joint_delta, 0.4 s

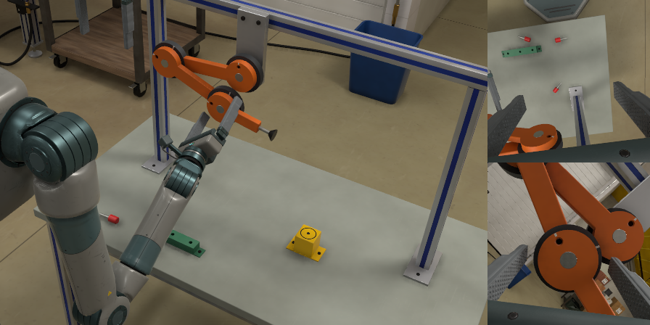R joints -4 5 7 128 -145 25 -65, 621 -257 371, 97 17 20, 0 -76 65, 118. L joints 110 19 -81 100 -69 101 -95, 522 21 548, 0 0 -100, 0 100 0, 128. Torso joints 830. Camera -594 -971 1299, 70 37 -61, 49 -87 4

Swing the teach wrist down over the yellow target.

R500499500500499501500462 L500501500500501500500460
